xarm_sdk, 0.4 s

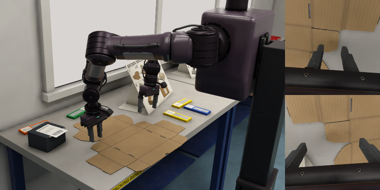R 503 -215 88, 1 11 -99, 12 99 11, 110. L 541 142 64, -1 -10 -99, 11 99 -10, 36. Base. Camera -269 1089 737, 49 -79 -36, -84 -54 4
right.set_servo_cartesian([502.5, -214.7, 88.0, 173.9, 0.1, 173.3])
right.set_gripper_position(850)
left.set_servo_cartesian([540.9, 142.0, 64.1, -174.0, 0.2, 173.6])
left.set_gripper_position(278)
base.move(0.0, 0.0, 0.0)

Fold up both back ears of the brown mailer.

right.set_servo_cartesian([502.0, -216.0, 25.2, 174.0, -0.2, 173.8])
right.set_gripper_position(564)
left.set_servo_cartesian([541.7, 142.5, 26.0, -174.1, 0.1, 173.7])
base.move(0.1, 0.0, 0.0)
